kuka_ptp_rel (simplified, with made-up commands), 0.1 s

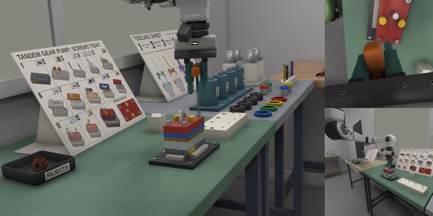R joints -16 84 96 113 -83 -87 -4, 621 -257 999, 0 0 -100, 100 -7 0, 21. Torso joints 485. Base. Camera 612 724 1169, 10 -97 -21, -99 -8 -6

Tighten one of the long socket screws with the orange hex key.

PTP_REL {A1 0.20, A2 0.62, A3 0.53, A4 -0.24, A5 -0.32, A6 0.79, A7 12.73}
GRIP(0.0)
